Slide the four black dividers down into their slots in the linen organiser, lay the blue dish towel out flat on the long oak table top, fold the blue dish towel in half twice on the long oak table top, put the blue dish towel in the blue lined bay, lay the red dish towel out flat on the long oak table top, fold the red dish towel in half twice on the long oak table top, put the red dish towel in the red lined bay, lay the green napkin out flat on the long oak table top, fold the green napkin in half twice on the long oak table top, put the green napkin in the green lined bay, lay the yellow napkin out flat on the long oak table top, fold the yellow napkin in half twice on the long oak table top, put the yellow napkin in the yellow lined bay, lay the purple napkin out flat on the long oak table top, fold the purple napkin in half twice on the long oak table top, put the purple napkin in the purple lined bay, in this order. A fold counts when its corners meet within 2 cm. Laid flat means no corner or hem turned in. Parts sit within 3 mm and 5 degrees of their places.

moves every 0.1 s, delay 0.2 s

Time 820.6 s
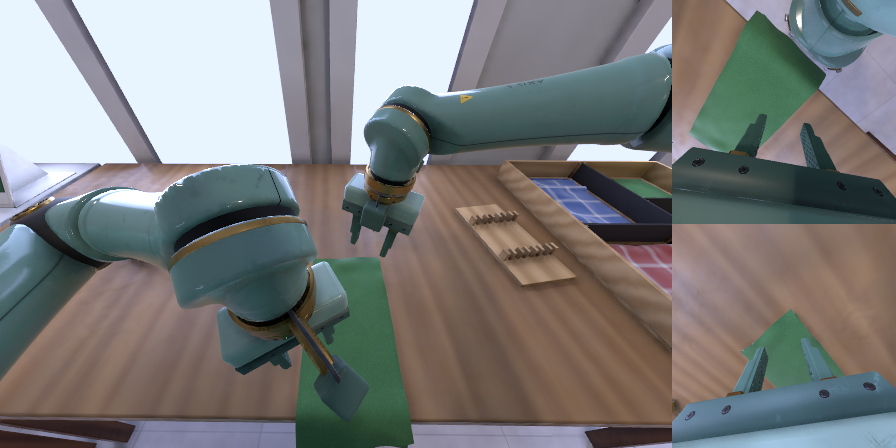C542 R518578321490599507587512452048e588509289 L492578278509599507413512452048e422548297 E500542

R504496502503517504500 L489495519504483496500
R501498502506516504500 L492497522506484495500e483494495
R499499502508516505500 L496499522508484495500e487493497
R498501503510515505500 L499499523510485495500
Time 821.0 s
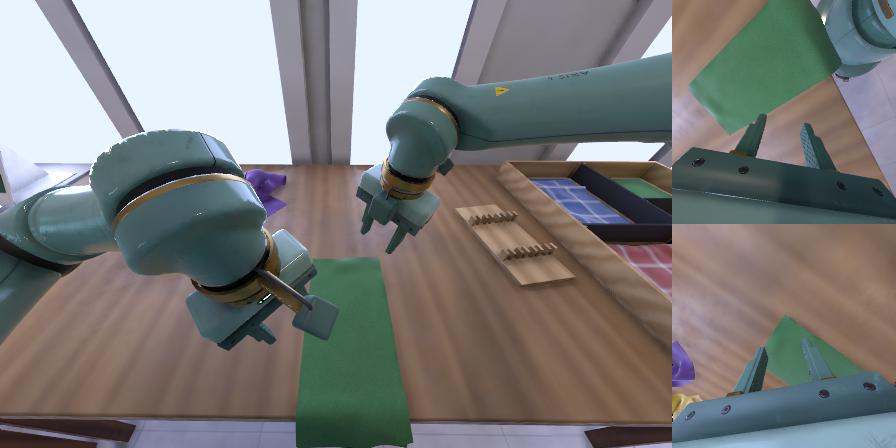C542 R521576322487598514570519431048e593508286 L485575286513598514430519431048e412548293 E500542

R497502503511514505500 L502501526511485495500e495495497
R495502502510514505500 L503504527511485495500e496491498
R495503502510515506500 L504505528511485495500e497488499
R495504502510515506500 L504505527511486495500e499488500
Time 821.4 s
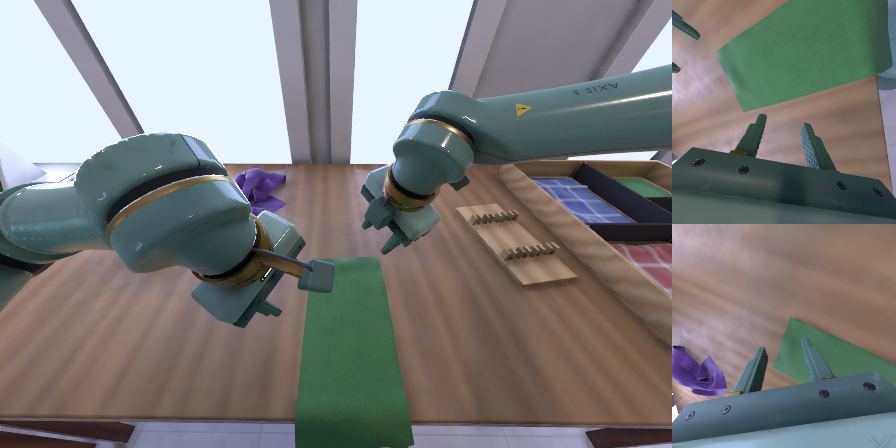C542 R520576323485594531551534421048e596508284 L485575296515594530449534421048e408545292 E500542

R495504502510515505500 L504504527511486495500e501487501
R495504503511515505500 L504504527510485494500e504486502
R494504503511515505500 L504504526510485494500e506489503
R495504503510515505500 L503504526511486495500e509494504
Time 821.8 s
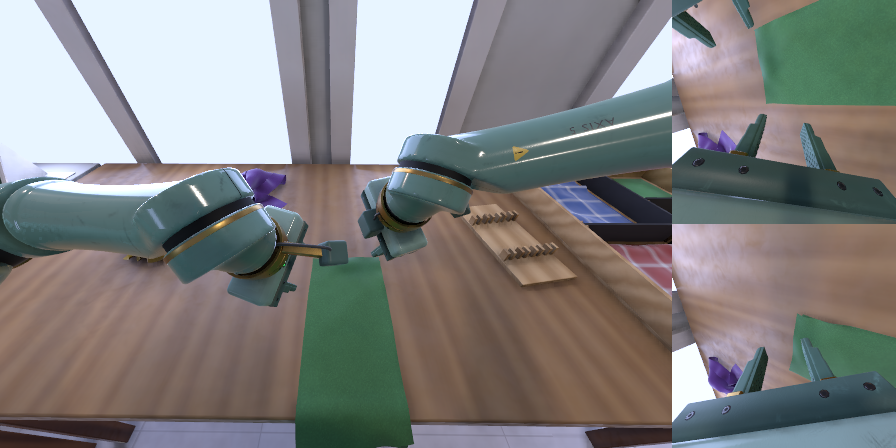C542 R518578325486587548529550418048e594508286 L486577309513587548471550419048e408540292 E500542

R495503502510514505500e487512511 L503503526511486495500e511488504
R495503502510513505500e491525513 L504503524510487495500e514478504
R497502501507510504500e493524511 L503502518507490497500e512477503
R498502500504506502500e495518508 L501501511504494498500e509484501
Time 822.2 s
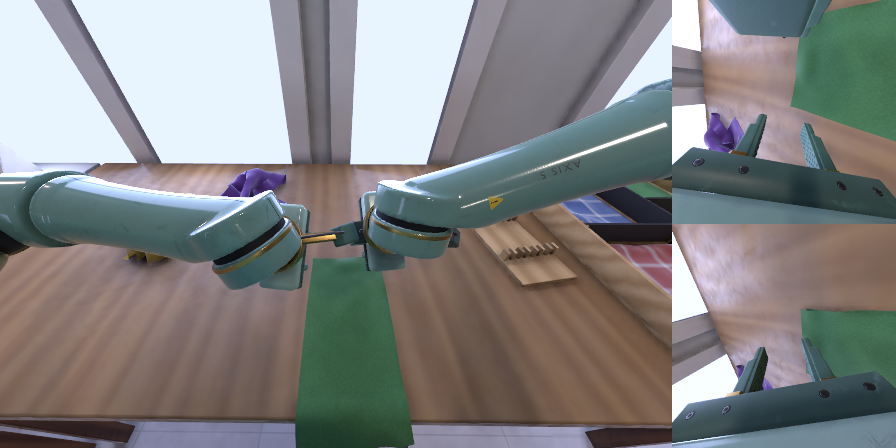C542 R516579326492577563507564423048e588510289 L488579320508577563494564423048e411535293 E500542

R499500500503503501500e498510504 L500500505502497499500e504492500
Le501497500
R500500499
hold
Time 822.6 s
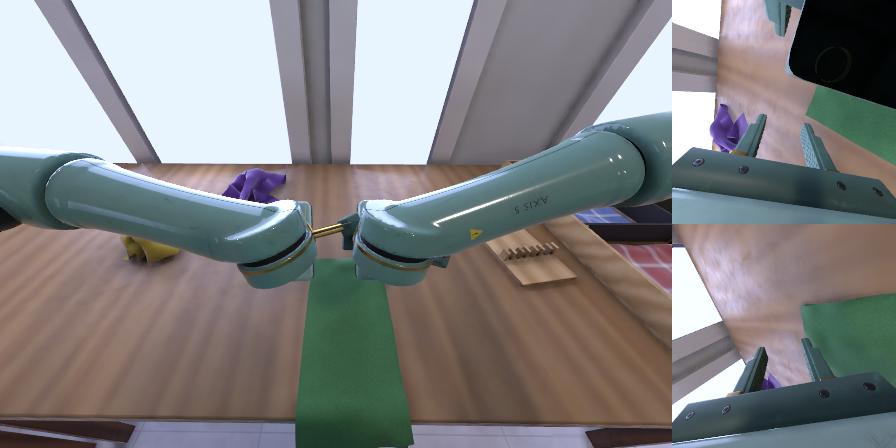C542 R515580327496572570496570428048e586518293 L488580326503572569504569428048e415528294 E500542

hold
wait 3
L499499499
hold
L500499499
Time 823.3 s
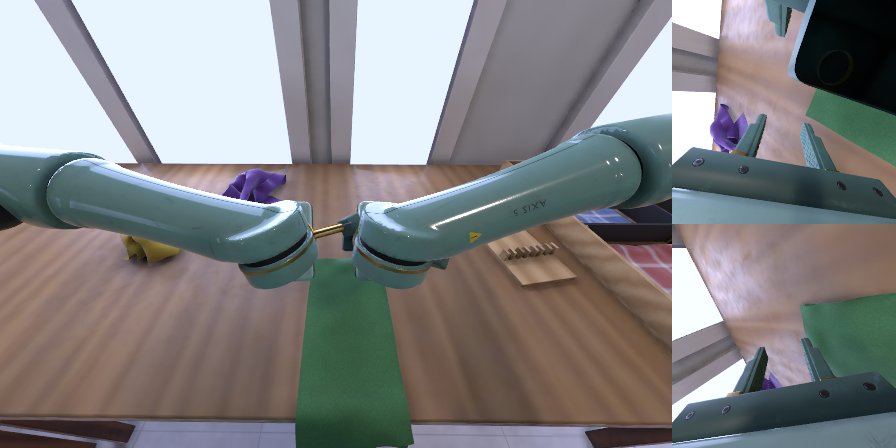C542 R515580327496571570496570429048e586519293 L488580326503572569504569428048e415528294 E500542

hold
B497500500
B489499500
L500499498 B478498500
B467497500
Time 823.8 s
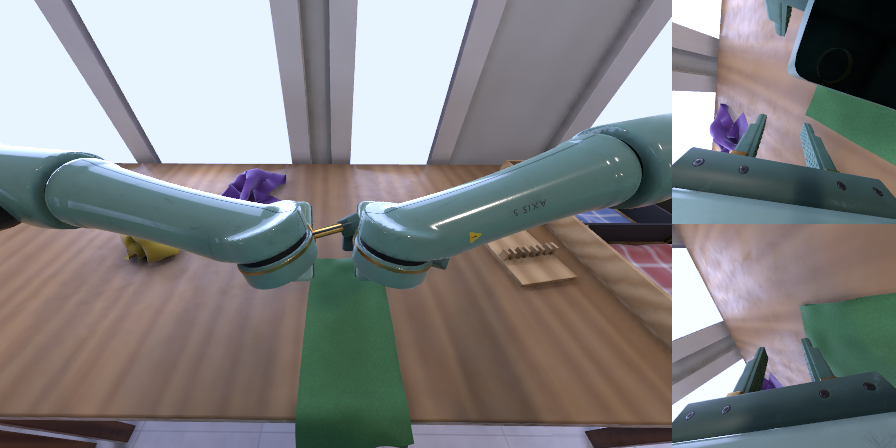C542 R515581327496571570496570429048e585519293 L488580326503572569504569428048e415528294 E500542

B457496500
B448496501
B442495501
B438495500
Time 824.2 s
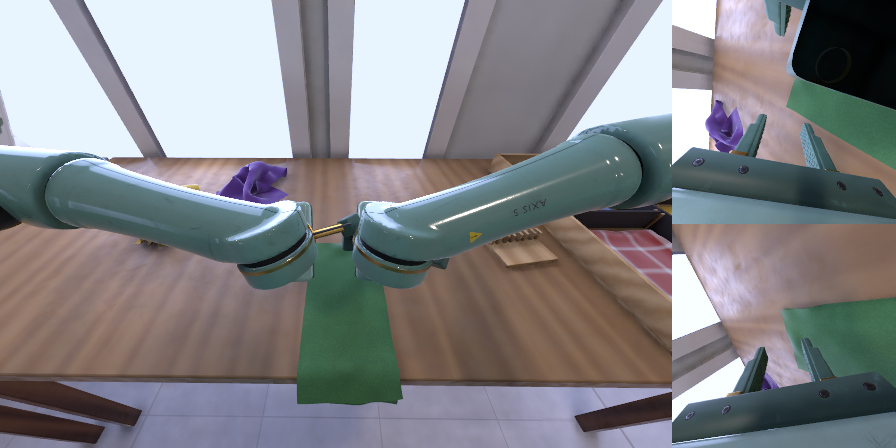C542 R515581327496571570496570428048e586519293 L488580326503572569504569428048e415528294 E500542

B435495500
B436494501
B439495501
B444495500
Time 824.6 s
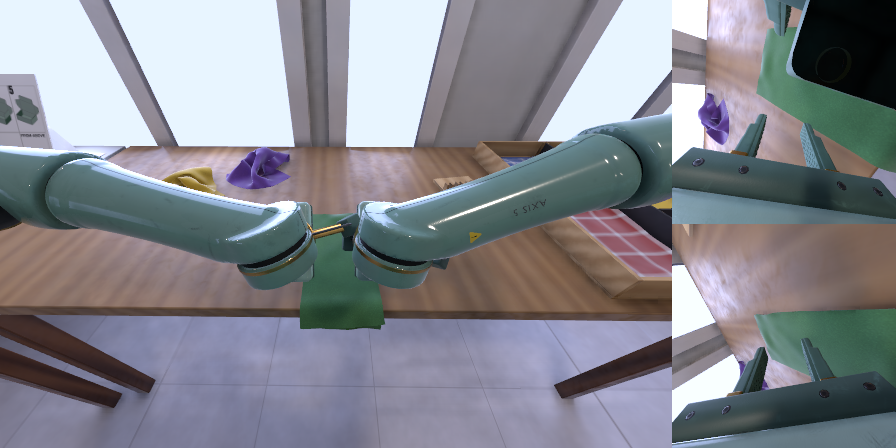C542 R515581327496571570496570429048e585519293 L488580326503572569504569428048e415528294 E500542

B450496500
B459497500
B470497500
B481498501
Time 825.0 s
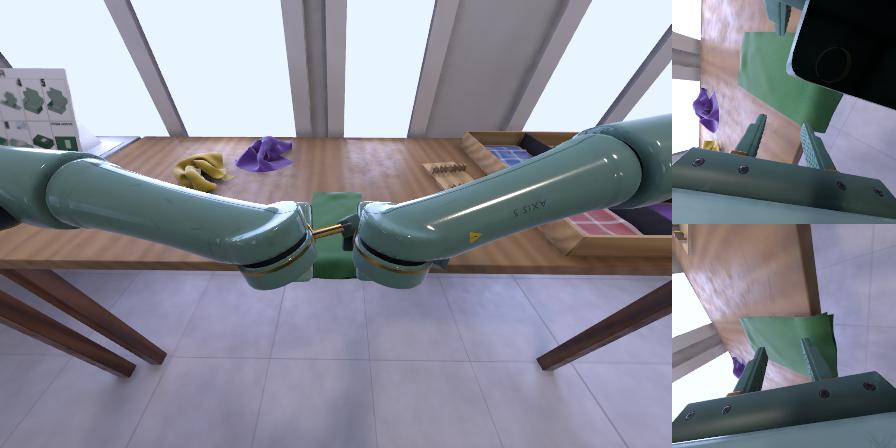C542 R515580327496571570496570429048e585519293 L488580326503572570504569428048e415528294 E500542

hold
hold
hold
hold
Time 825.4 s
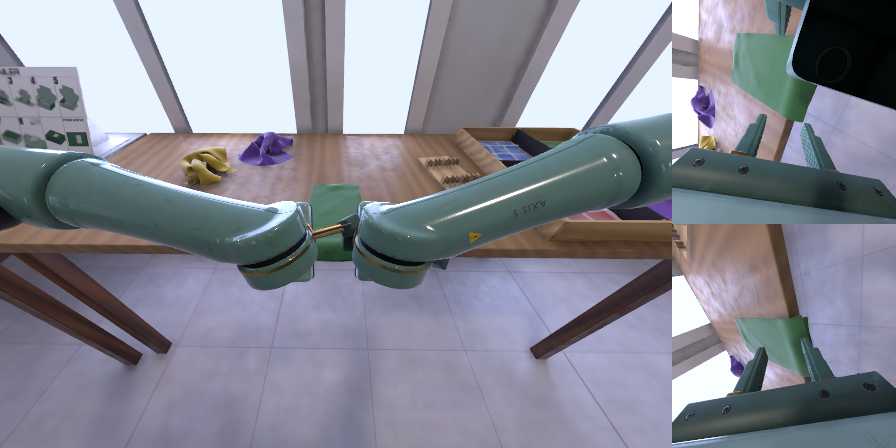C542 R515580327496571570496570429048e585519293 L488580326503572570504569428048e415528295 E500542

hold
hold
R500500500500500500538 L500500500500500500538
R500502501 L500502501
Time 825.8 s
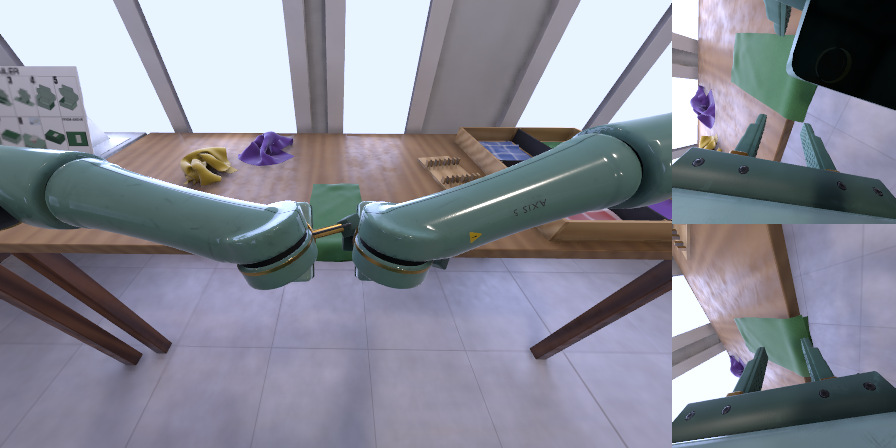C542 R515580327496571570496570429048e586519293 L488580326503572569504569428048e415528294 E500542

R500505502 L500505503
R500510505 L500510506e501501501
R499514507 L501514508e503499501
R500516508 L501515510500501500500e503500501
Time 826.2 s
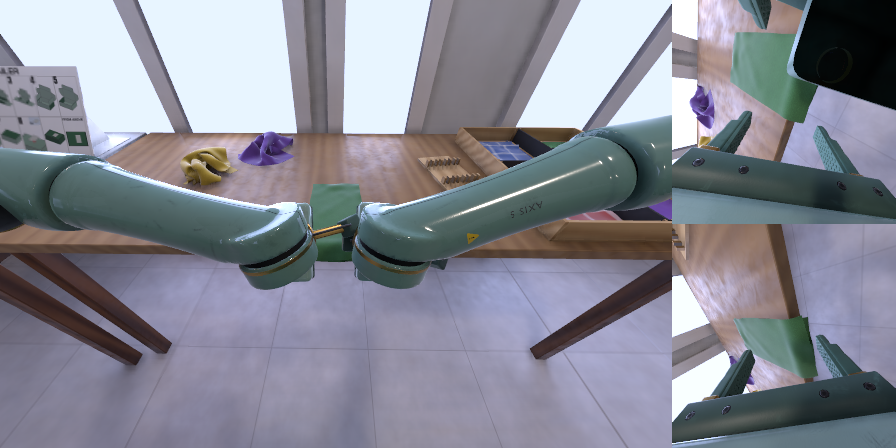C542 R515582327496571570496570429086e585520293 L488581327503572569504569428086e415529294 E500542

R500517509 L501516510e502502501
R500516511 L500516512e502504501
R500514513500500500500 L500515513e502504501
R500514514 L500514513e502505502
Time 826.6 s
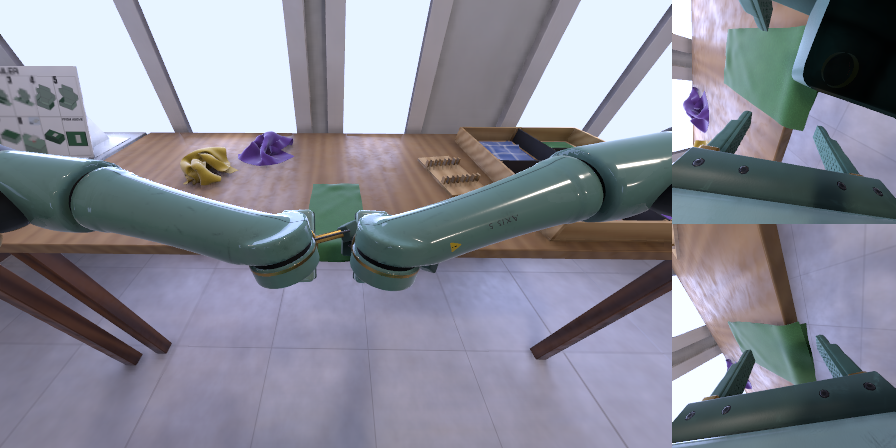C542 R515589331496571570496570429086e585525295 L488588331504572569503569428086e417529295 E500542

R501514514 L500514513e502506502
R501514514 L499514513e502507502
R500512513 L499512512e502506501
R500509508 L500509509e502505501
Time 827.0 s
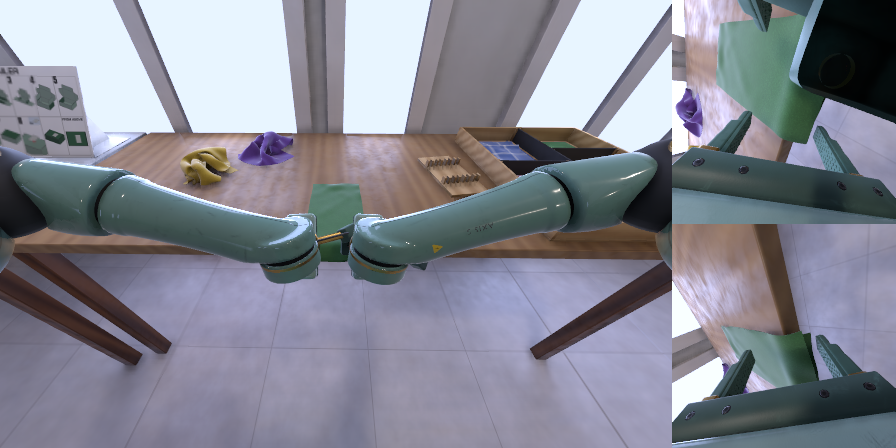C542 R515595337497572570496570428086e584530296 L488595337504572569503569428086e418531295 E500542

R500505505 L501505505e501504500
L500502502e500502500
hold
hold
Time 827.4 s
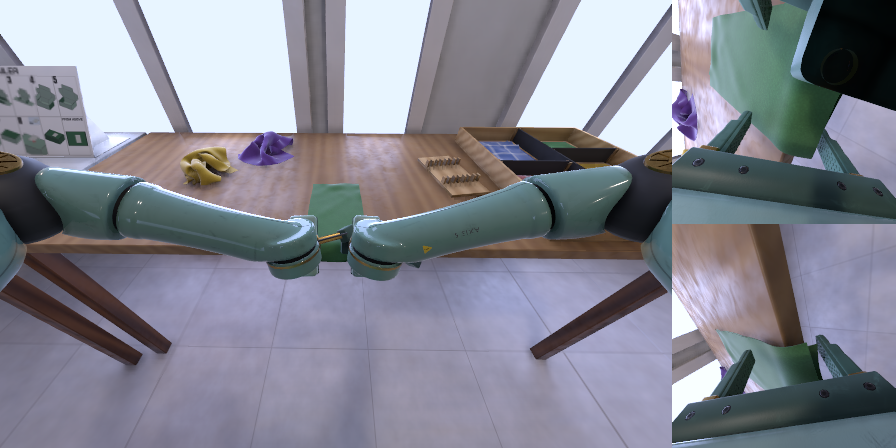C542 R515600342496571570496570428086e584534296 L488600342504572569503569428086e419534296 E500542

hold
R500498500 L501497499
R500496499 L501496498
R500493499 L500493498
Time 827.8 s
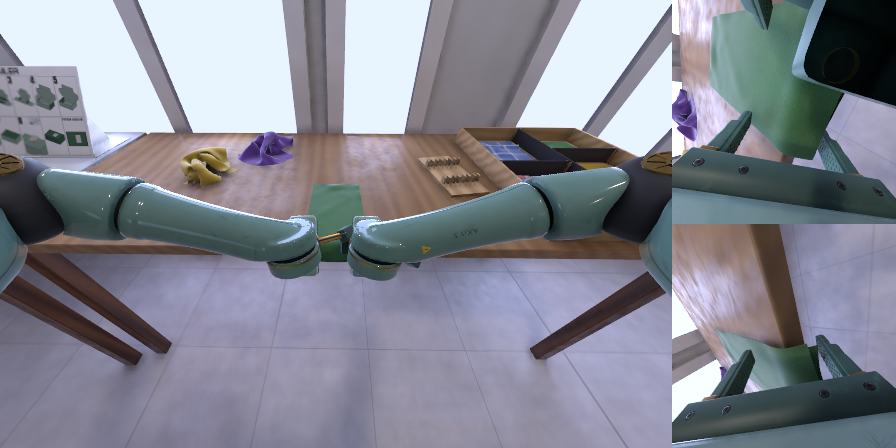C542 R515600342496571570496570428086e584534296 L488600342504572569503569428086e419534296 E500542

R500491498 L500491498
R500491497 L500490497
R500491496 L501490496
R500490496 L501490496
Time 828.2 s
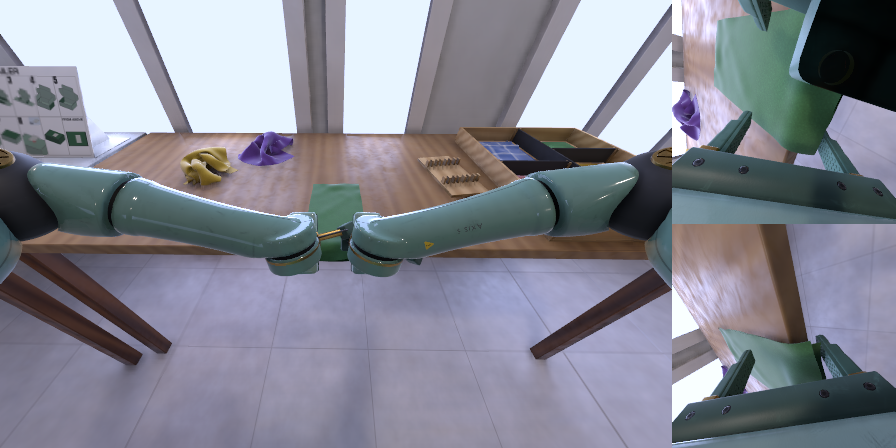C542 R515597342496571570496570428086e584532296 L488597342504572569503569428086e419532296 E500542

R500489497 L500490497
R500489498 L499489499
R500489500 L500489500
R500490501 L500489501
